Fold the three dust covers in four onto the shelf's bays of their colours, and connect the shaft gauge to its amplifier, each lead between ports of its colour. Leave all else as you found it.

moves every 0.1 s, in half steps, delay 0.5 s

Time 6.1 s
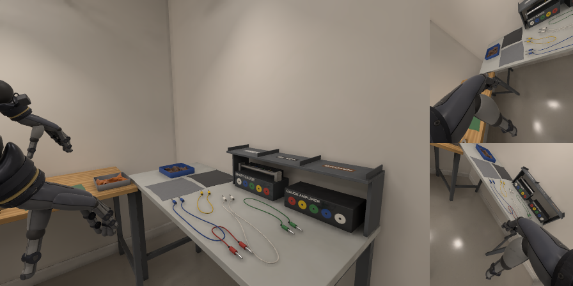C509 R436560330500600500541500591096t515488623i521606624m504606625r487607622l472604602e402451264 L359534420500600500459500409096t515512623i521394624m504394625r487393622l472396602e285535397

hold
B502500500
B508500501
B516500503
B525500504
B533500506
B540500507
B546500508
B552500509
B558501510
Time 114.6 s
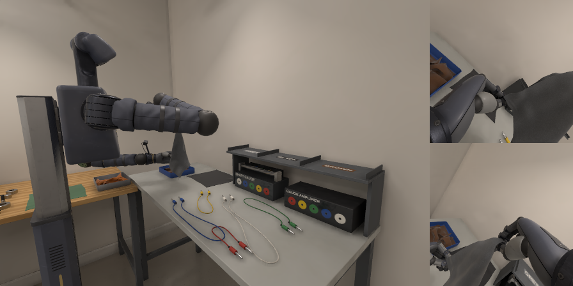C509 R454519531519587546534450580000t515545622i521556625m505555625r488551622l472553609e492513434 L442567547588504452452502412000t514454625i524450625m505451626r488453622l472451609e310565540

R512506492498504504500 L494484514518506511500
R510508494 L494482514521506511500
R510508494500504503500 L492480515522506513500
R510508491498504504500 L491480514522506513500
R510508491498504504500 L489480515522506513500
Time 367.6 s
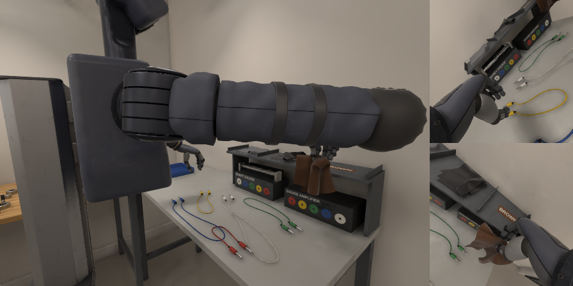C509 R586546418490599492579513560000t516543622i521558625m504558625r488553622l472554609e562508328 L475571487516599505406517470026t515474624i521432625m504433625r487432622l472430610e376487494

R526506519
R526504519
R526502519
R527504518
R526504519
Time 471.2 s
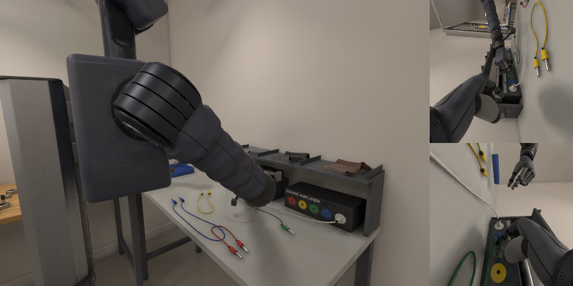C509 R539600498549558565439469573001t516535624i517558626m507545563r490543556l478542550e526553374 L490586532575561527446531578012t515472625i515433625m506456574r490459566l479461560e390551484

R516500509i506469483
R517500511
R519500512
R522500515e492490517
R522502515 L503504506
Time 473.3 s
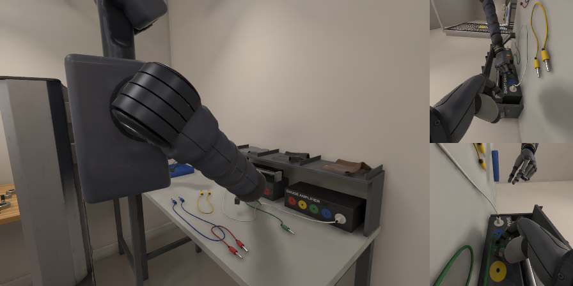C509 R543600501548558566439469573000t516535623i516557625m507545563r490543556l478542550e523552379 L490586532575561527446531578012t515472625i515433625m506456574r490459566l479461560e390551484

hold
hold
Rt502517494i503483493
Rt500499500i500499500
Rt500499500i500501500
Rt500497500i500502500
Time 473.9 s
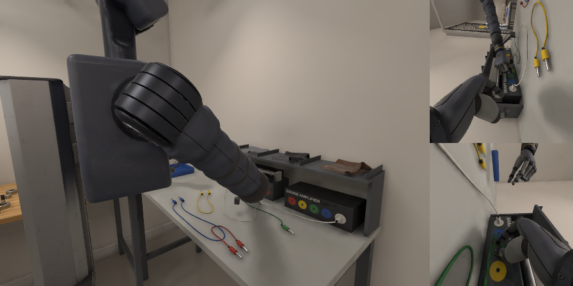C509 R542600501549558565439469573001t515535624i516557625m507545563r490543556l478542550e523552378 L490586532575561527446531578012t515472625i515433625m506456574r490459566l479461560e390551484

Rt500497500i500503500
Rt500495500i499505500m500500502r500499502l500499501
Ri499506499m500497504r500500504l501498505
Ri499504500m500500505r500499504l500499504
Rm500500504r500497504l500500504
Rm499502505r500498504l501499504
Rm499500506r500499505
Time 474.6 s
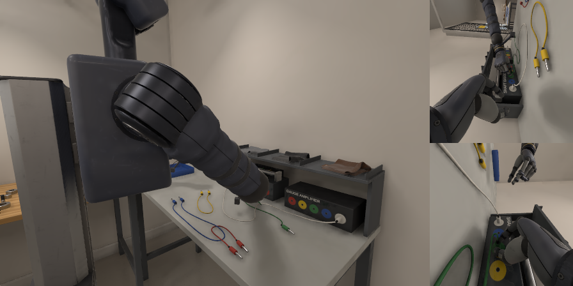C509 R543600501549558565439469573006t516531624i516561625m507545563r490543556l478542550e523552378 L490586532575561527446531578012t515472625i515433625m506456574r490459566l479461560e390551484

Rl501499503
Rm500499503
hold
Rt500500501
R497490494
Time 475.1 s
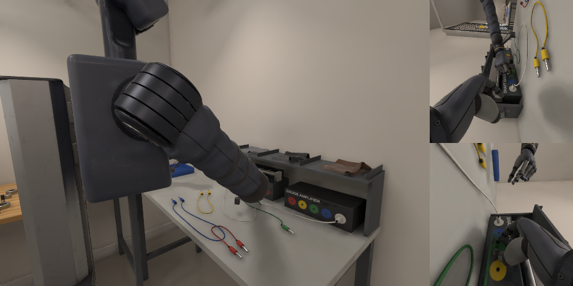C509 R543600501549558565439469573012t515528624i515566625m506544570r490540563l478540557e523552378 L490586532575561527446531578012t515472625i515433625m506456574r490459566l479461560e390551484

R491476486
R485468478
R481468474
R479470472500504500500
R479474472497510500500
R481476468493516502500
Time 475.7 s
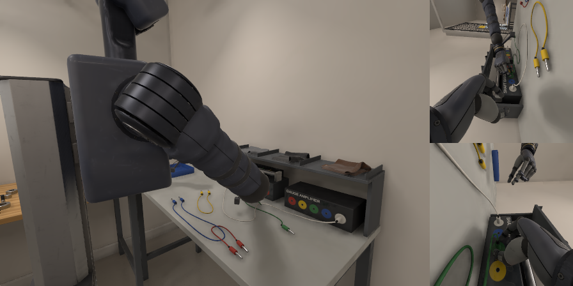C509 R542598500549558565439469573012t515528625i515566625m506543574r490540566l479539559e527550376 L490586533575561527446531578012t515472625i515433625m506456574r490459566l479461560e390551484

R482476461492522500500
R487478452492524500500
R490478449492524500500
R496480446489524500500
R494484445489526500500
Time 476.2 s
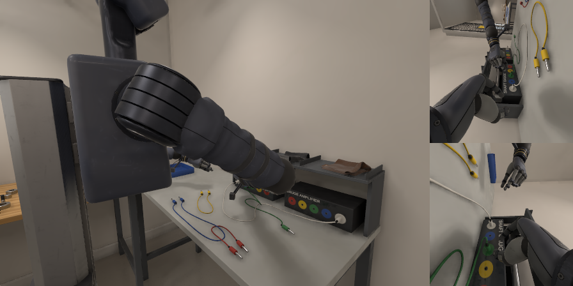C509 R537590493552558562443470576011t515528625i515566625m506543574r490540566l479539559e541539371 L490586532575561527446531578012t515472625i515433625m506456574r490459566l479461560e390551484

R499488446492526500500
R503492450492526500500
R510496454492528500500
R513500457493530502500e499504499
R516502460493530502500e499504499
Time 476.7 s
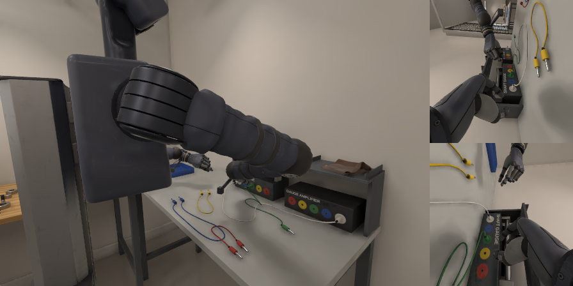C509 R535585479564563544461477589011t515528625i515566625m506543574r490540566l479539559e547531368 L490586532575561527446531578012t515472625i515433625m506456574r490459566l479461560e390551484

R519502460494530503500e499504499
R523502458494530503500
R524502457494530503500
R526504455494530503500
R527502457494530503500
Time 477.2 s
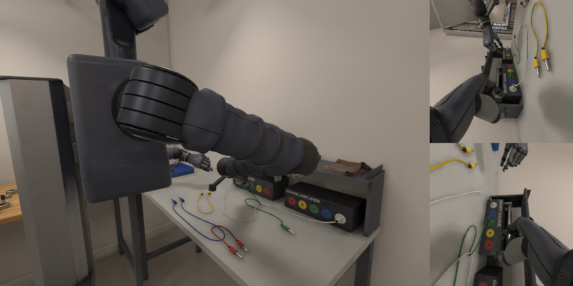C509 R537584465571566522486483597011t515528625i515566625m506543574r490540566l479539559e548531365 L490586532575561527446531578012t515472625i515433625m506456574r490459566l479461560e390551484

R529500458496530502500
R529502458496530502500e501504496
R527504460494530503500e500502497
R527502465494530503500e499504499
R526504467494530503500e497508497
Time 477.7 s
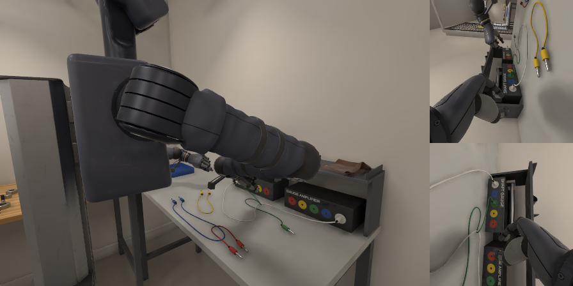C509 R543585452572569499513488598011t515528625i515566625m506543574r490540566l479539559e548534363 L490586532575561527446531578012t515472625i515433625m506456574r490459566l479461560e390551484

R525506468494530503500e496508502
R525508471494530503500
R522506474496528502500
R519506474496528502500
R518506475496528502500
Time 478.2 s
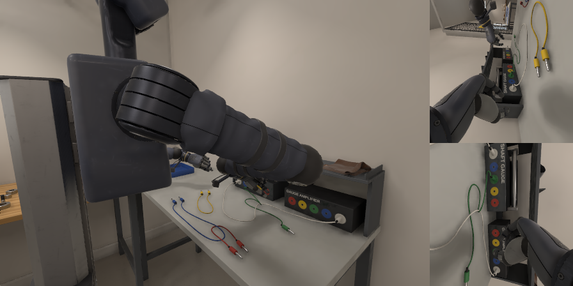C509 R551586441567571476540493591011t515528625i515566625m506543574r490540566l479539559e548535361 L490586532575561527446531578012t515472625i515433625m506456574r490459566l479461560e390551484

R516508480496526502500
R514510483494524500500
R511514486493524499500
R508518488494524497500
R508524491494524495500
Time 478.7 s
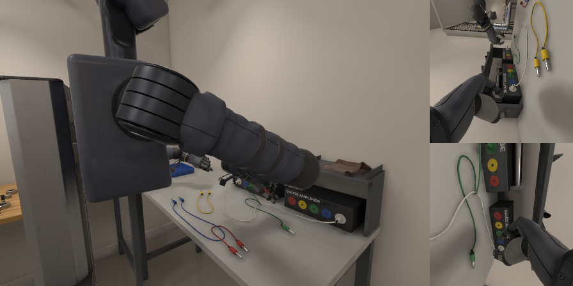C509 R556587433557571458561497579011t515528625i515566625m506543574r490540566l479539559e547537362 L490586532575561527446531578012t515472625i515433625m506456574r490459566l479461560e390551484

R508528491494522495500
R508530491493520496500
R508532491494520497500
R507532493496518496500
R507532493496518496500
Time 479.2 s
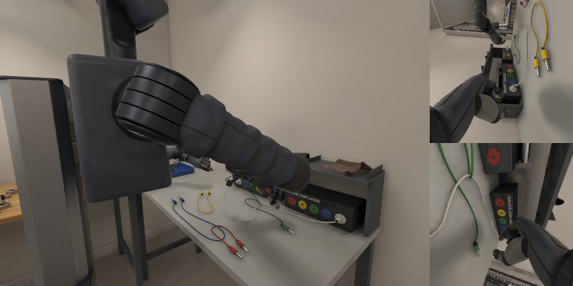C509 R559591428544568442579500561011t515528625i515566625m506543574r490540566l479539559e542541367 L490586532575561527446531578012t515472625i515433625m506456574r490459566l479461560e390551484

R506522497497512497500
R501510499499506499500
R501502499
hold
hold
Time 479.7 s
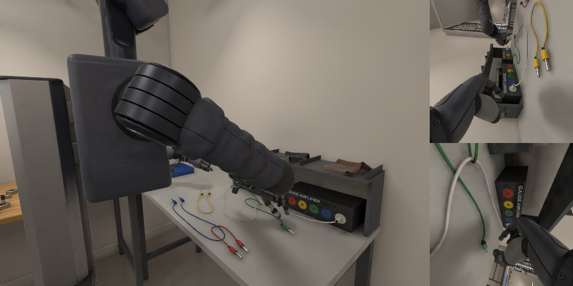C509 R561600425535563430589500545011t515528625i515566625m506543574r490540566l479539559e535545373 L490586532575561527446531578012t515472625i515433625m506456574r490459566l479461560e390551484

hold
R499506499e501496501
R500512497
R501514496
R500516494
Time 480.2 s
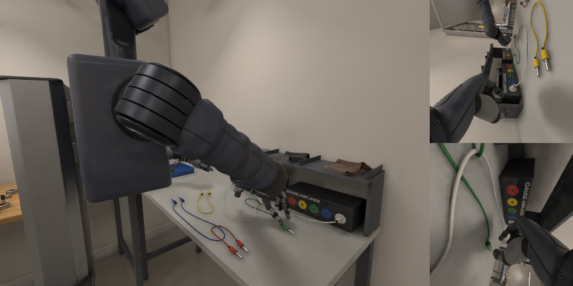C509 R561602425532562428591500541011t515528625i515566625m506543574r490540566l479539559e534546374 L490586532575561527446531578012t515472625i515433625m506456574r490459566l479461560e390551484

R501518493
R501518493
R501518496
R501516496
R500510497
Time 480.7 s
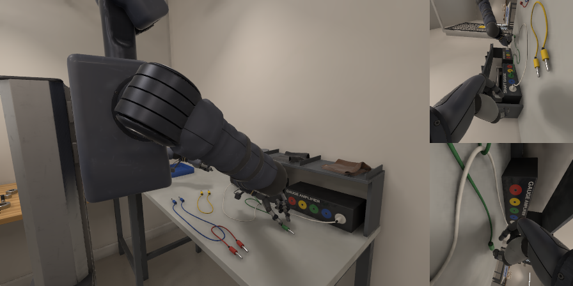C509 R561605424532562428591500541011t515528625i515566625m506543574r490540566l479539559e533546374 L490586532575561527446531578012t515472625i515433625m506456574r490459566l479461560e390551484

hold
hold
Rt500499500
hold
hold
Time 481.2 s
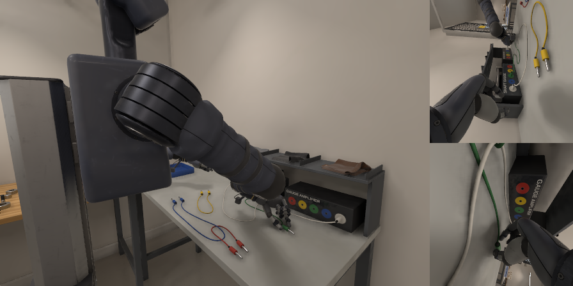C509 R562609423532562428591500541011t515528625i515566625m506543574r490540566l479539559e532548373 L490586532575561527446531578012t515472625i515433625m506456574r490459566l479461560e390551484

hold
Rt501499500i500499500
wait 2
Rt500505500i500494500
hold
Rt501506500i501494500
Rt501505500i501493500
Rt500505500i501493500
Rt500501500
R500502497t501513495i502485494m500500499r500500499l500500499
Rt503526489i505474487m500500497r500500497l500500497
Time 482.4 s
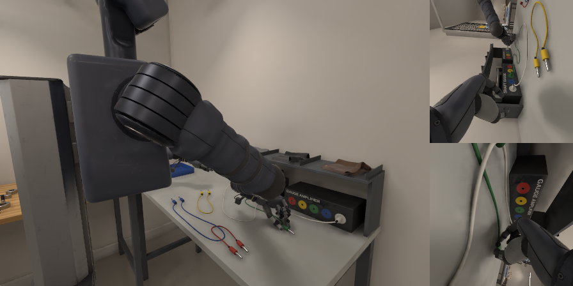C509 R562609423532562428591500541005t515532625i515562626m506543574r490540566l479539559e532548373 L490586532575561527446531578012t515472625i515433625m506456574r490459566l479461560e390551484

Rt505535482i507466480
R500502500t505534483i507467481m500500497r500500497l501501497
Rm500500497r500500497l501501498
Rm500500497l501501498
R500496500i507466481m500500497r500500497l500500498
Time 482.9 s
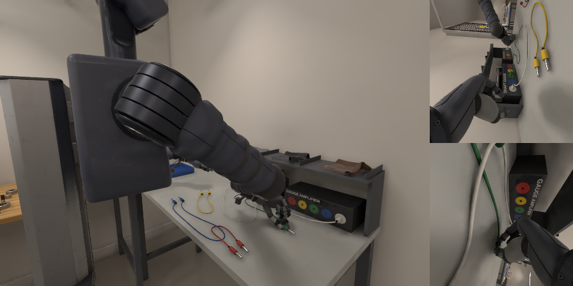C509 R562609423532562428591500541001t515535624i516558626m506543573r490540564l479539558e532548373 L490586532575561527446531578012t515472625i515433625m506456574r490459566l479461560e390551484

R499484501
R501472501t504530486i506469484m500500497r500501497l500500498
R500466500t503522491i504476489m500500497r500501497l500501498
R499470499500498500500t502515495i503483494m500500497l500501498
R499476499500494500500m500500497r500501498
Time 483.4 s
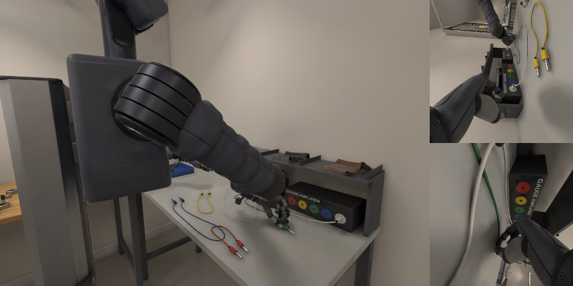C509 R562609423532562428591500541000t515536624i516558626m506544568r490540560l479540554e532548373 L490586532575561527446531578012t515472625i515433625m506456574r490459566l479461560e390551484

R499482499500488500500m500501498l500501499
R500486497501484499500r499502499
R500488497501482499500
R500488497501482499500
R500488497503482500500e522486480
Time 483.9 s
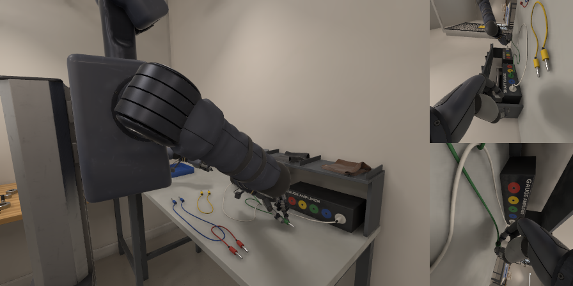C509 R561601423534562429590500543001t515535624i517558626m506544564r490541556l478541551e536545371 L490586532575561527446531578012t515472625i515433625m506456574r490459566l479461560e390551484

R501488496503482500500
R501488496503480500500t503517494
R501488496500480500500
R503490494501480499500
R503492494503478500500
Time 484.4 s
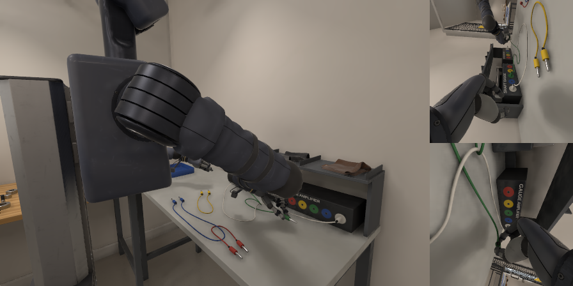C509 R562598423545563436582498557001t515535624i518558626m506545563r490543555l478542551e541543365 L490586532575561527446531578012t515472625i515433625m506456574r490459566l479461560e390551484

R503492494503478500500
R501490496501478499500t504516494
R501492496501478499500
R501494496503478500500
R504496496503478500500
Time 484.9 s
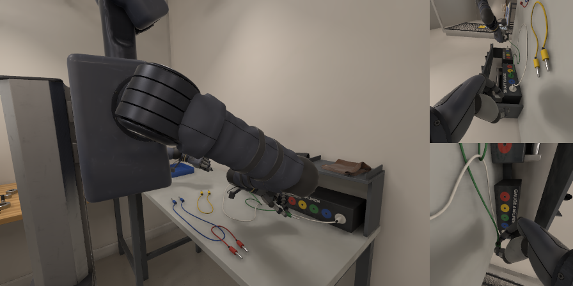C509 R563595422557563448570497572001t515535624i518558626m506545563r490543555l478542551e547540358 L490586532575561527446531578012t515472625i515433625m506456574r490459566l479461560e390551484

R505496494503478500500e518482470
R504496493503478500500e518480470
R503498494503476500500e516482468
R503500494503476500500
R505500494504478498500
